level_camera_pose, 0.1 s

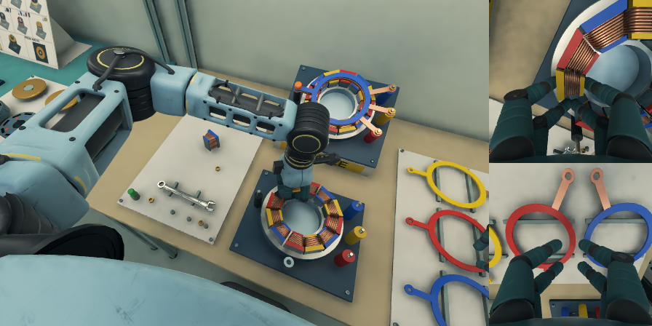R 490 481 91, 0 100 0, -38 0 -93, 21, tips 19 -19 131, 19 19 131, -19 18 131, -19 -19 131. L 109 509 262, 1 100 1, 14 1 -99, 27, tips 18 21 130, 19 -22 131, -19 -4 131, -19 6 130. Base. Camera 1447, 0 83 55, 100 0 0
R623620273500600500462500407021t500500500i500500500m500500500r500500500 L527627315501600501514501401027t500500500i500500500m500500500r500500500 B500500500

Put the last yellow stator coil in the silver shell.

Rt500501499i500500501r500499500 L527627315501600501514501401030t500503500i500497500m500497500r500503500
